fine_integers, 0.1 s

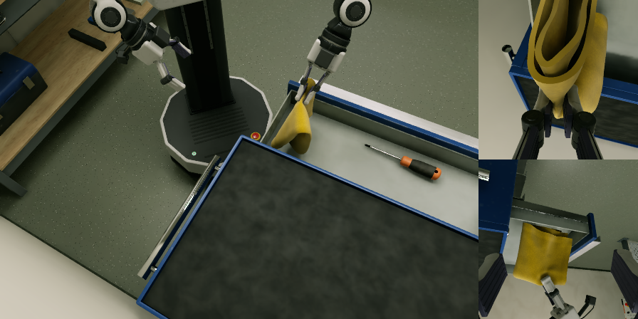R 440 -102 1081, 20 55 -81, -94 34 0, 95. L 579 158 1046, 29 -52 -80, 68 70 -21, 9. Camera 1087 -117 1766, -47 9 -88, 28 96 -5
43952,-10178,108112,-14807,21176,4827,9531,57943,15776,104620,8962,24435,-5593,886

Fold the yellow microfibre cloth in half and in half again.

43990,-10160,108104,-14804,21180,4824,9530,57859,15646,104851,8973,24428,-5647,526
